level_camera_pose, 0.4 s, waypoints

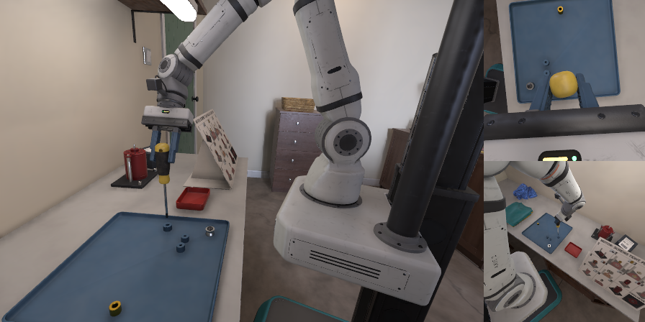R -181 172 517, -4 88 -47, -100 0 7, 33. Base. Camera 1164, 2 31 95, 100 -6 0
R455543379496588453400500507033 B500500500

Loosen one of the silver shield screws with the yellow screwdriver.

R455547381496586450400500507000
